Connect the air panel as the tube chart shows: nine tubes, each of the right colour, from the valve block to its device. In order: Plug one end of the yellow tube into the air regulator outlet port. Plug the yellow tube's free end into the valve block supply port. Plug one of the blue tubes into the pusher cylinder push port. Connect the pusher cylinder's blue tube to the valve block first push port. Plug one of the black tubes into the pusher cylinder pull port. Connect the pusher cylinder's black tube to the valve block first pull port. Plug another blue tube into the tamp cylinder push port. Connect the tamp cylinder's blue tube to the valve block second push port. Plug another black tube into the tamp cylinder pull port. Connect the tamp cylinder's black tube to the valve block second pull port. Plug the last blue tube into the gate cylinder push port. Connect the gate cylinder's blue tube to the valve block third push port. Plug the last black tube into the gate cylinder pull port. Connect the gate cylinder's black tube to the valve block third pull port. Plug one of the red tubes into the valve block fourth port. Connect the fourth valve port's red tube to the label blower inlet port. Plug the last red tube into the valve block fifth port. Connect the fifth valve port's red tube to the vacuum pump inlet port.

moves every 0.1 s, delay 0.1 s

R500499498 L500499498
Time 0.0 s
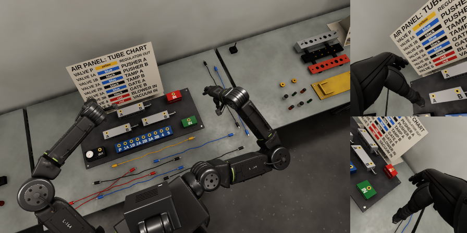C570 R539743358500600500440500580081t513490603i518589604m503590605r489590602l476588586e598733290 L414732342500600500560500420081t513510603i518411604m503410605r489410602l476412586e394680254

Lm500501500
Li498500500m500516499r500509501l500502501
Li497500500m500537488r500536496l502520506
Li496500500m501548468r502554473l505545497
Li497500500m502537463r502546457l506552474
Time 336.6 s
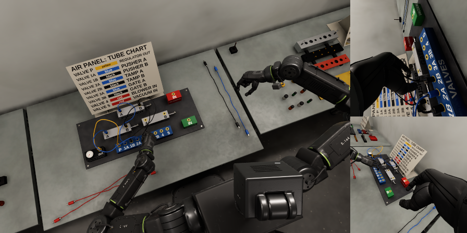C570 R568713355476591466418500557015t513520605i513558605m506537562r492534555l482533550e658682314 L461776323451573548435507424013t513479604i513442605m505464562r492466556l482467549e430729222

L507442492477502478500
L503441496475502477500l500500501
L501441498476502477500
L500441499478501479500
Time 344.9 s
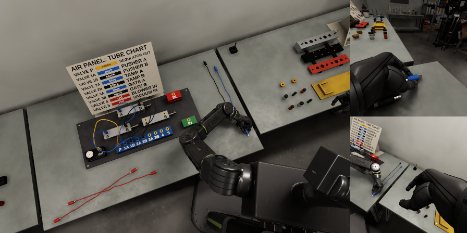C570 R660713336462591483458500591015t513520605i513558605m506537562r492534555l482533550e717682255 L597806339526571435406504466004t515474604i513451605m505464562r492466555l482467550e515754310

L499502499t499485495m500500497l501500498
Li502513495m500500497r500500498l501499498
Lr500500498
Lm500500497r500500498l500500498
hold
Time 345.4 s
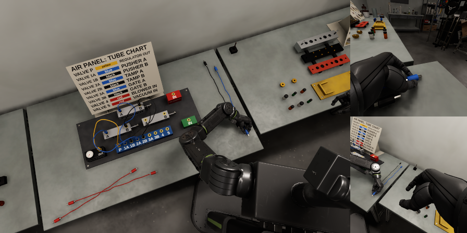C570 R660713336462591483458500591015t513520605i513558605m506537562r492534555l482533550e717682256 L597806339526571435406504466003t515474604i513452605m505463556r492466551l482466546e515754310

Lm500500497r500500498l500500498
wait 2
L498487500m500499498r500499498l500499498e492494503
L495471501500499500500e483489505
L485453506500496500500t499488496i502511496
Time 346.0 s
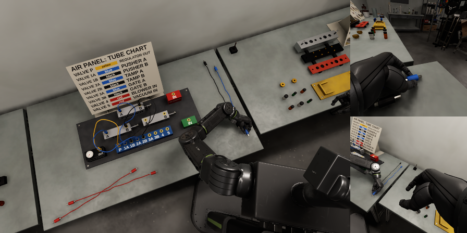C570 R660713337462591483458500591015t513520605i513558605m506537562r492534555l482533550e717682256 L596803340526571435406503465004t514473604i513451605m505463553r492465548l482465543e513752310

L473446510500493500500t500486495i502513495r500499499
L461446515500490499500
L452450518500488499500t501485495i502514495
L446455519499487499500r499499499
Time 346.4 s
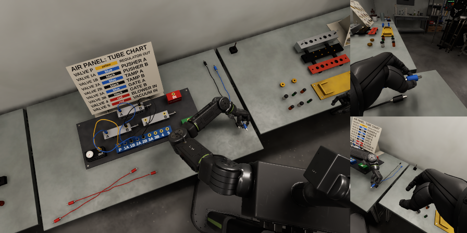C570 R660713336461591483458500591015t513520605i513558605m506537562r492534555l482533550e717683255 L586785344533572439410504456004t513473604i513451605m505462553r492465547l482465543e499745309

L441460517499487500500
L436468510499487500500
L431477503500486500500
L428486495500485499500e452462464
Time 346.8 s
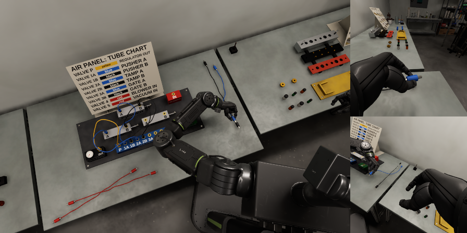C570 R660713337461591483458500591015t513520605i513558605m506537562r492534555l482533550e717683255 L569775349541572444417503444004t513473604i513451605m505462553r491464547l482465543e488738305

L427492490500485499500
L426496487499485500500t502486495
L426497486500484501500
L428496486504484506500
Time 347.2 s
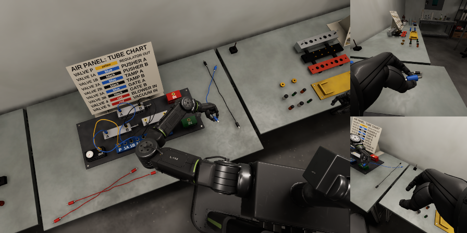C570 R660713337462591483458500591015t513520605i513558605m506537562r492534555l482533550e717683255 L542772346552572453430504429004t513473604i513451605m505462553r491464547l482465543e469720289

L433493486510485511500e478395491
Re500499500 L438491488514486519500e491390499
L442489489515486525500e499406490
L443487490516485528500e503430477
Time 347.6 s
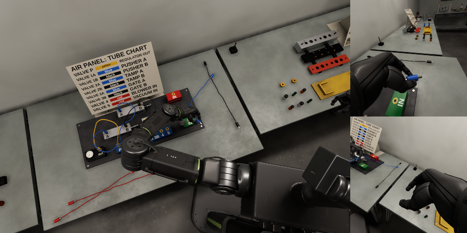C570 R660713337462591483458500591015t513520605i513558605m506537562r492534555l482533550e717682256 L520770343545585472443504418003t513473604i513451605m505462553r491464547l482465543e464686286

L446484488515486528500e505445470
L449484488515488529500t503486496e507452470
L452484489514489529500
L455485492513489530500
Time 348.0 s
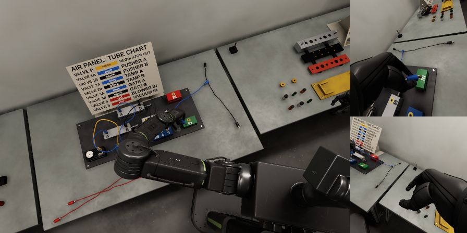C570 R660713336462591483458500591015t513520605i513558605m506537562r492534555l482533550e717682256 L504766341520598492454502411004t514473604i513451605m505462553r491464547l482465543e465673278

L456485493512489530500e524450508
L456486495511490531500e531449525
L456486497511491531500e534456536
L456488503510492531500e532468543
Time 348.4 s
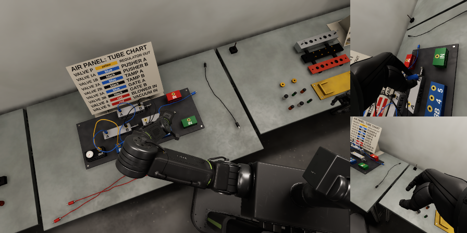C570 R660713337462591483458500591015t513520605i513558605m506537562r492534555l482533550e717682256 L485761340481598508466501406004t515473604i513451605m505462553r491464547l482465543e474653281

L454490509510493531500e526482544
L452494517509495532500e519497544
L451499524508497532500
L454512527507501528500
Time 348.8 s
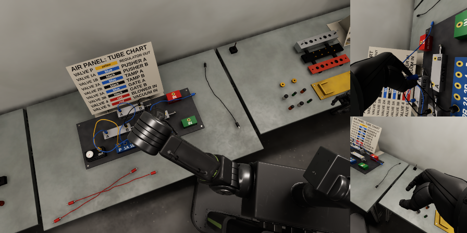C570 R660713337462591483458500591015t513520605i513558605m506537562r492534555l482533550e717682256 L471758344452586515472501404004t515473604i513451605m505462553r491464547l482465543e481648291

L460524527506504522500
L471535519504506513500
L482539510503506506500
L491536503501504502500t499485495i503516494
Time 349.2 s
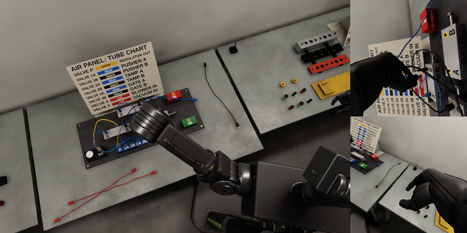C570 R660713337462591483458500591015t513520605i513558605m506537562r492534555l482533550e717682255 L457767353434571523467500406003t515473604i513451605m505462553r491464547l482465543e477662302

L497529499
L500518499
hold
Lt500490497i501512496
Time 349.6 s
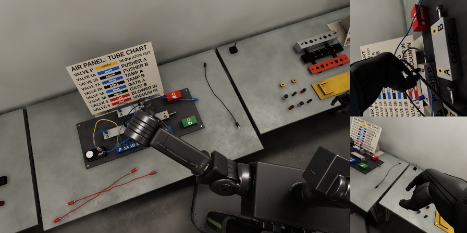C570 R660713337462591483458500591015t513520605i513558605m506537562r492534555l482533550e717682255 L456775353434571524465500406003t513473604i514451606m505462553r491464547l482465543e473670301

Lt500494498i500508497
L500500498m500500501r500500501
Ll500500501
L500503499t501492498i501508498m500500502
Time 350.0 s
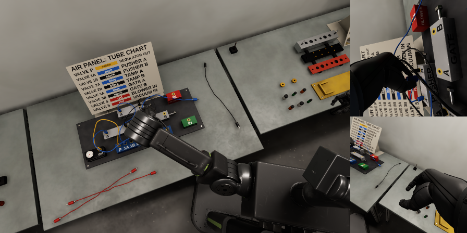C570 R660713337462591483458500591015t513520605i513558605m506537562r492534555l482533550e717682256 L456775353434571524465500406005t512474604i513451605m505462553r491464547l482465543e473671301

L501510499
L502517500
L502523499
L501523500
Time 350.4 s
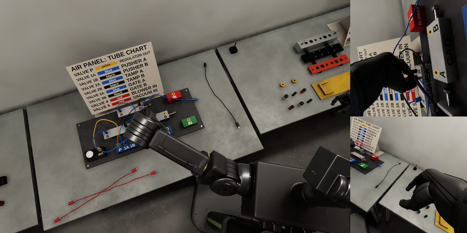C570 R660713337462591483458500591015t513520605i513558605m506537562r492534555l482533550e717682256 L457780354434571524465500406005t512474604i513451606m505462555r491464548l481465544e471676300

L501520499t501491498r500501501
L501514499t501489497i502510496m500500499
L501508498t501491498i502509497r500500499
Lt501492498i501508497r500499499
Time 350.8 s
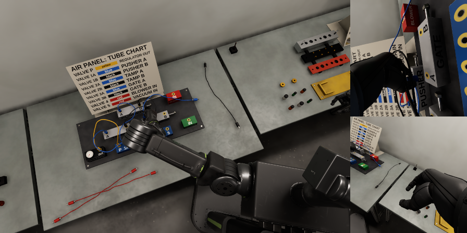C570 R660713337462591483458500591015t513520605i513558605m506537562r492534555l482533550e717682256 L457786354434571524465500406004t512474604i514451606m505462554r491465548l482465544e468683298

hold
Lm500500501r500500501
hold
hold
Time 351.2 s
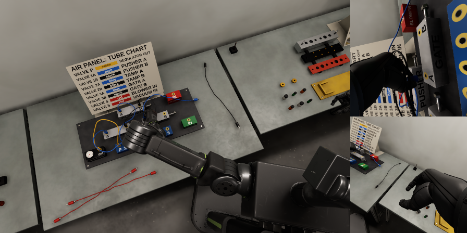C570 R660713337462591483458500591015t513520605i513558605m506537562r492534555l482533550e717682256 L457786354434571524465500406005t512474605i513451605m505462555r491464549l482465544e468683298

L500501498505500498500
L500504498509500497500
L499506497
L499507498505500499500
L499506499
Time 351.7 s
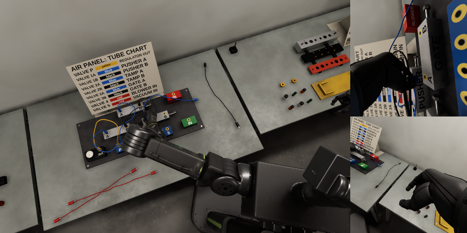C570 R660713337462591483458500591015t513520605i513558605m506537562r492534555l482533550e717682256 L457787353436571529465507406005t512474605i513451605m505462555r491464549l482465544e466686295

L500505499
L501504499
L501504499
hold
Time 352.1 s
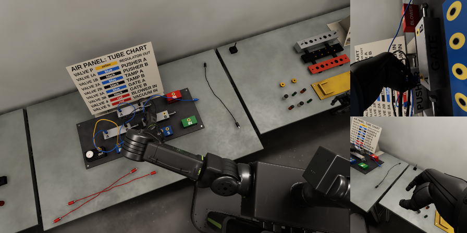C570 R660713337462591483458500591015t513520605i513558605m506537562r492534555l482533550e717682256 L457789354436570530465508407005t512474605i513451605m505462555r491464549l482465544e465690292

hold
Lt501491498
Lt502489497i502510497m500500499r500500499
Lt502488497i502512496
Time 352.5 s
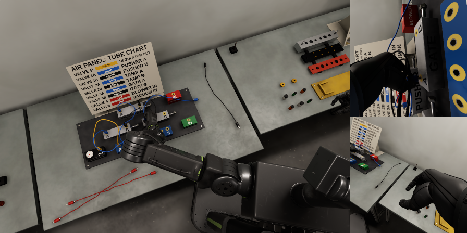C570 R660713337462591483458500591015t513520605i513558605m506537562r492534555l482533550e717682256 L457790354436570530465508407004t512474604i513451605m505462555r491464549l482465544e465691292

Lt502487496i502513495l500500499
Lt502486495i502515494m500500499r500499499
Lt503484495i503516494
Lm500500499
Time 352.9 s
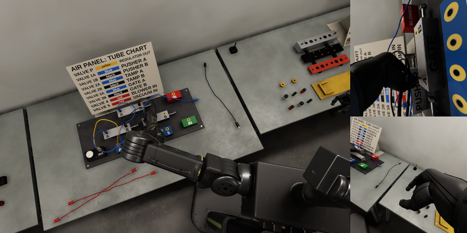C570 R660713337462591483458500591015t513520605i513558605m506537562r492534555l482533550e717682256 L457790354436570530465508407004t511473604i513451605m506462554r491464548l481465543e465691292

L500501498t502486496i502514495
L499502498t502484495i502516494
L499503498
L499504498
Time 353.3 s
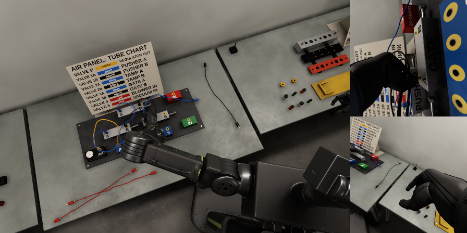C570 R660713337462591483458500591015t513520605i513558605m506537562r492534555l482533550e717682256 L457790353436570530465508407003t511473604i513451606m506462553r492464547l481465543e465691292

L499504498
hold
hold
hold
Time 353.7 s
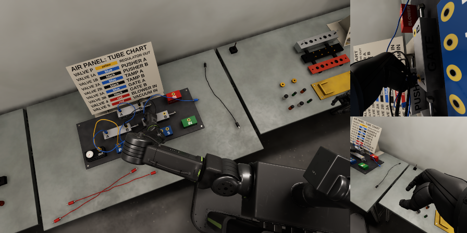C570 R660713337462591483458500591015t513520605i513558605m506537562r492534555l482533550e717682256 L457791353435570530465508407003t510472604i513450606m506462553r492464547l481465543e465692291

hold
hold
L499500499
Lt503490497i502512496m500500502r500501501l501500501
Lt503499499i501501498m500500504r500501503l501501504
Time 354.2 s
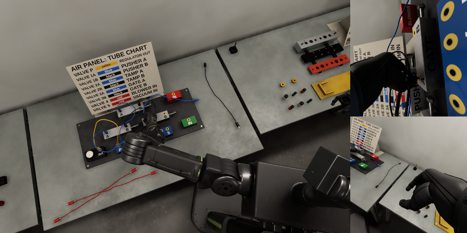C570 R660713337462591483458500591015t513520605i513558605m506537562r492534555l482533550e717682256 L457791353436570530465508407003t511472604i513450606m506462553r492464547l481465543e465692291

Lt502505500i500494499m500502507r500503506
Lt502506500i500493499m500501507r500502506l501502506
Lt501506501i499493500l500501504
Lt500503500i499496500r500500503l500501502
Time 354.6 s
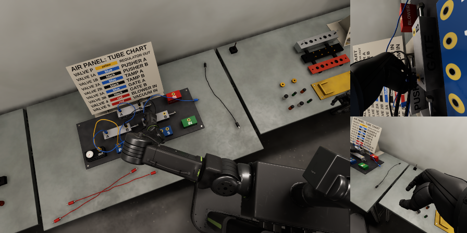C570 R660713337462591483458500591015t513520605i513558605m506537562r492534555l482533550e717682256 L457791353436570530465508407011t513478604i513444605m506464561r492466554l482467549e465692291

Li500499500m500500502l500500501
L501498499t500499500
L501493500
L500488500
L500483500
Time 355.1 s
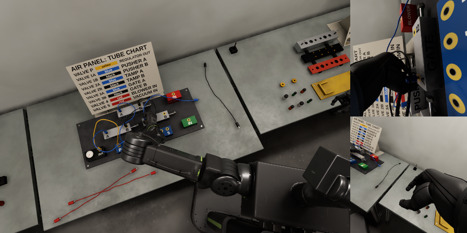C570 R660713337462591483458500591015t513520605i513558605m506537562r492534555l482533550e717682256 L457790354436570530465508407012t513478604i513443605m506464563r492466555l482467550e465690292

L499482500
L500487499
hold
Lt500496499i500503500m500500499
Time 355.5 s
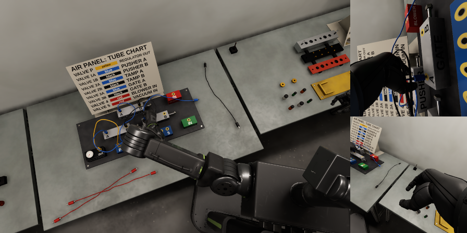C570 R660713337462591483458500591015t513520605i513558605m506537562r492534555l482533550e717682256 L457785354436570530465508407012t513478605i513443605m506464563r492466555l482467550e467684296

Lt501490497i501508498m500500498r500500498l500500498
L500499499t501485495i501513496m500500497l501500498
Lt501489497i501510497m500500497r500500497
Lt501489497i501510497m500500497l501500498
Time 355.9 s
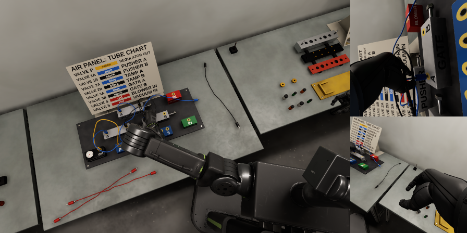C570 R660713337462591483458500591015t513520605i513558605m506537562r492534555l482533550e717682256 L457785354436570530465508407000t513470602i514450603m506464561r492466554l482467549e467684296

L500499499t502485494i503514494m500500497r500500498
L499499499t502484494i503515494r500500498l500500498
Lt501484493i502515493m500500497r500500498l500500498
L499501499r500500498
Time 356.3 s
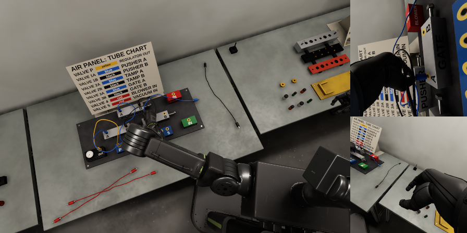C570 R660713337462591483458500591015t513520605i513558605m506537562r492534555l482533550e717682256 L457785354436570530465508407000t515465602i520456602m506464557r492466551l483467546e467684296

L499503499t500489495i496507497m500500497r500500498l500500498
L500504498t501496499i496502500r500500498
L500505497t502498500i497500501r500499498l500499498
L499506497t503494499i499504499m500499499
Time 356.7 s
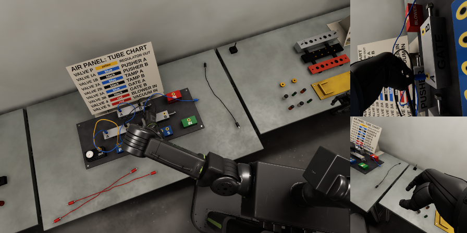C570 R660713337462591483458500591015t513520605i513558605m506537562r492534555l482533550e717682256 L457785354436570530465508407000t511463601i516457602m506464554r492467549l482467544e467685295

L498506498t503491497i501508497
L498507498t504488495i502511495r500499499l500499500
L498508498t504486494i502513494m500499499
L497509497t504484492i503516492l500499500
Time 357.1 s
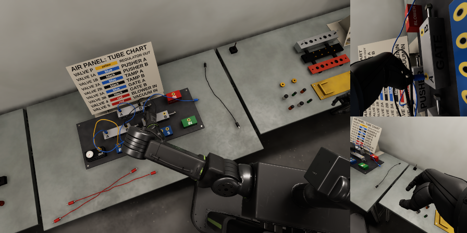C570 R660713336461591483458500591015t513520605i513558605m506537562r492534555l482533550e717682256 L457786353435570531465509407000t511463602i514456603m506463553r492466548l482466543e466686295

L496511496t505483492r499499499
hold
L495510498499500499500t506485493
Li502514493r500499500
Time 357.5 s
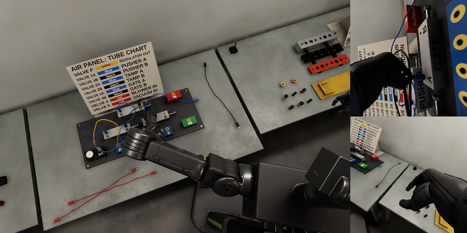C570 R661713336461591483458500591015t513520605i513558605m506537562r492534555l482533550e717682256 L457787353435570531465509407000t508460601i515459602m506462552r491464547l482465543e466688294

hold
Lt507484493
Lt507484492
L497505499i503514492
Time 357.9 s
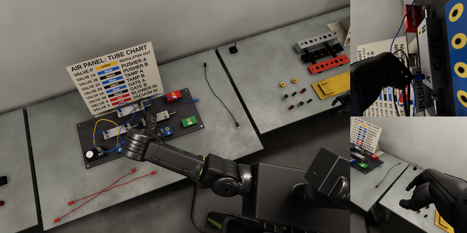C570 R661713336461591483458500591015t513520605i513558605m506537562r492534555l482533550e717682256 L457787353435570531465509407000t508460601i515460602m506462552r491464547l482465543e466688294

L497501500
L497497501
L497496502t507490496i502509496m500500502r500501501l500500501
L499494501t506503501i500498501m500501506r500502505l501502503
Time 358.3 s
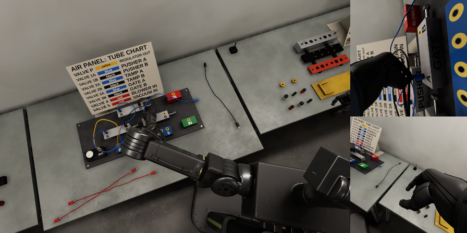C570 R660713337462591483458500591015t513520605i513558605m506537562r492534555l482533550e717682256 L457787353436571530465509407000t508460601i515460602m506462553r491464547l482465543e466687295

L504484497t505516503i498485503m499501507r500501505l501502506
L509471492t504520503i497482503m499500506r500501504
L512454489t504519502i497481502m500500505
L514442488t501509501i498491501m500501503r500500502
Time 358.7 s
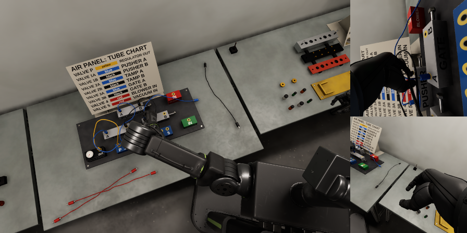C570 R660713337462591483458500591015t513520605i513558605m506537562r492534555l482533550e717682256 L459779352436571531465509407012t513478604i514444605m505463560r492466553l482467549e470677299

L517436490t500502500i499498500m500500501l500500501e534432514
L522438493499500499500m500500501r500500502
L532453497496500490500
L542470500492501480500
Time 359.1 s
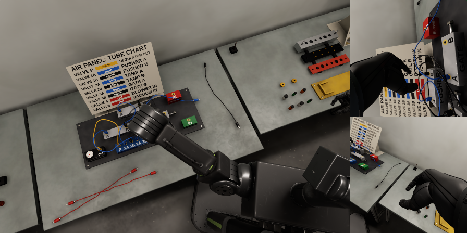C570 R660713337462591483458500591015t513520605i513558605m506537562r492534555l482533550e717682256 L466760349438572530465509407015t513480604i513441605m505463562r492466555l482467550e481655301

L546486502490502473500r500501501
L546496503488503469500
L542503505488503468500
L539507508488503468500
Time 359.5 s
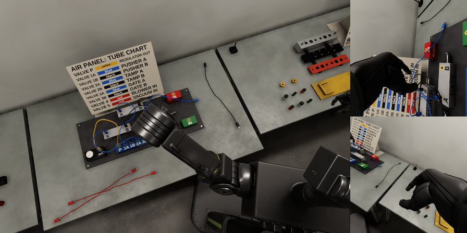C570 R660713337462591483458500591015t513520605i513558605m506537562r492534555l482533550e717682256 L480757350461589522465508407015t513480604i513441605m505463562r492466555l482467550e483649297

L535510513489502468500
L532512517489500468500
L527513520490496468500
L523515522491492469500
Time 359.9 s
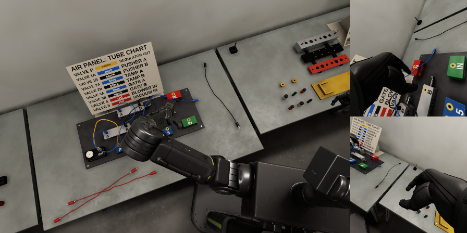C570 R660713337462591483458500591015t513520605i513558605m506537562r492534555l482533550e717682256 L494762355501600508468508405015t513480604i513441605m505463562r492467556l482467550e471660287

L520517524492489470500
L518518525494487471500
L516519526496485472500
L515519526497484472500
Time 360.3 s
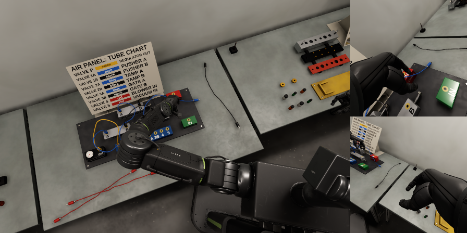C570 R660713337462591483458500591015t513520605i513558605m506537562r492534555l482533550e717682256 L502767363533594502484507401015t513480604i513441605m505463562r492467556l482467550e464680286

L516521526499483472500
L518522527500483473500
L520526527502481475500
L518532527502479478500
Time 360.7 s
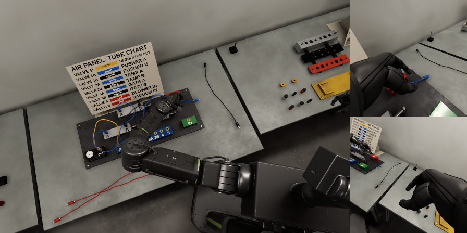C570 R660713337462591483458500591015t513520605i513558605m506537562r492534555l482533550e717682256 L508774373561579509506507400015t513480604i513441605m505463562r492467556l482467550e464701287

L516539524502477485500
L515543522502478493500
L513542516501483498500e518545511
L510537511501488501500e516534510
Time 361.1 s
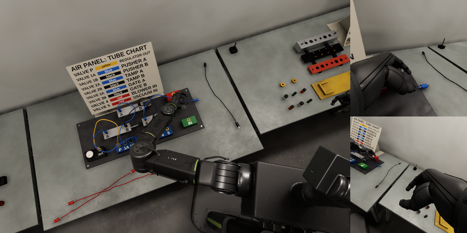C570 R660713337462591483458500591015t513520605i513558605m506537562r492534555l482533550e717682256 L514788381567570525530506405015t513480604i513441605m505463562r492467556l482467550e469720289

L505525506
hold
hold
hold
